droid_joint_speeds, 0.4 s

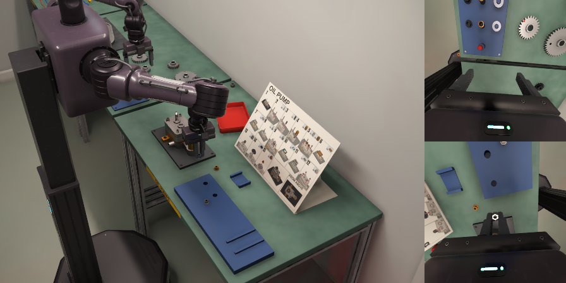R joints 90 50 -119 117 -63 -14 -108, 366 -201 92, 0 0 -100, -99 13 -1, 12. L joints 104 80 -117 119 -76 -5 38, 371 354 172, 0 0 -100, 100 1 0, 98. Torso joints 895. Base. Camera -247 -1406 1256, 37 68 -63, 87 -49 0

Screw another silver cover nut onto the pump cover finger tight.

[0.02, -0.83, 0.16, -0.15, -0.14, 0.16, -0.60, 1.00, 0.00, 0.00, 0.00, 0.00, 0.00, 0.00, 0.00, 0.11, 0.000, 0.000, 0.000, 0.000]
